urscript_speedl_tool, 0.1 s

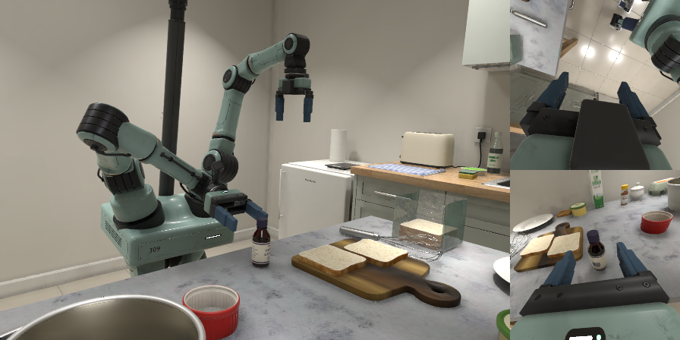R -8 252 832, 60 22 -77, -79 0 -61, 77. L 122 21 1210, 0 100 0, -77 0 63, 94. Camera 341, 0 16 99, 100 -3 0

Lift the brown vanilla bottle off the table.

speedl(in_tool([-0.025, 0.008, 0.122, 0.00, 0.00, 0.00]), a=5) # right
rq_move(68) # right
speedl(in_tool([0.002, 0.000, 0.010, 0.00, 0.01, 1.82]), a=5) # left
rq_move(0) # left
